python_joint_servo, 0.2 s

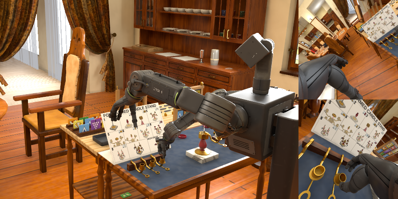R joints 79 7 -117 71 49 -69 113, 591 -37 96, 0 1 -100, 88 -48 0, 37, tips 13 14 104, 20 64 105, 5 64 105, -8 34 55, -18 32 50. L joints 51 127 -37 120 115 -58 6, 342 455 475, 0 0 -100, -100 0 0, 81, tips 13 10 103, 18 -89 104, 3 -90 105, -11 -90 102, -24 -88 86. Torso joints 829. Base. Camera -556 1264 918, 67 -69 -28, -71 -70 3
right.servo_j([1.383, 0.126, -2.037, 1.234, 0.849, -1.208, 1.974])
right.gripper.move(0.037)
right.move_thumb(0.013, 0.014, 0.104)
right.move_index(0.020, 0.064, 0.105)
right.move_middle(0.005, 0.064, 0.105)
right.move_ring(-0.008, 0.034, 0.055)
right.move_little(-0.018, 0.032, 0.050)
left.servo_j([0.898, 2.211, -0.651, 2.098, 2.012, -1.017, 0.107])
left.gripper.move(0.081)
left.move_thumb(0.013, 0.010, 0.103)
left.move_index(0.018, -0.089, 0.104)
left.move_middle(0.003, -0.090, 0.105)
left.move_ring(-0.011, -0.090, 0.102)
left.move_little(-0.024, -0.088, 0.086)
torso.move(0.829)
base.move(0.000, 0.000, 0.000)

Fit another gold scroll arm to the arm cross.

right.servo_j([1.338, 0.105, -2.046, 1.173, 0.827, -1.176, 1.973])
right.move_ring(-0.009, 0.034, 0.054)
right.move_little(-0.018, 0.033, 0.049)
